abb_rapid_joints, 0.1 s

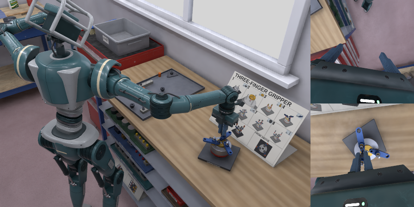R joints 84 117 -89 71 -86 87 -20, 121 -745 132, 0 0 -100, -44 -90 0, 11. L joints 117 64 -89 125 -65 104 -91, 331 249 287, 0 0 -100, -42 91 0, 110. Torso joints 469. Base. Camera -896 -809 1023, 75 29 -60, 36 -93 -1
T_ROB_R: MoveAbsJ [84.2,116.9,-89.3,70.6,-86.0,86.6,-20.0], vmax, fine, tool0;
T_ROB_R: g_MoveTo 10.5;
T_ROB_L: MoveAbsJ [117.3,64.3,-88.8,124.7,-65.2,103.9,-91.4], vmax, fine, tool0;
T_ROB_L: g_MoveTo 110.0;
Set_torso [468.9];
Set_base [0.0,0.0,0.0];

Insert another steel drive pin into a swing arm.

T_ROB_R: MoveAbsJ [84.9,116.8,-89.7,70.6,-86.4,86.7,-20.0], vmax, fine, tool0;
T_ROB_R: g_MoveTo 0.0;
T_ROB_L: MoveAbsJ [117.5,64.2,-88.6,124.5,-65.0,104.1,-91.5], vmax, fine, tool0;
Set_torso [467.0];
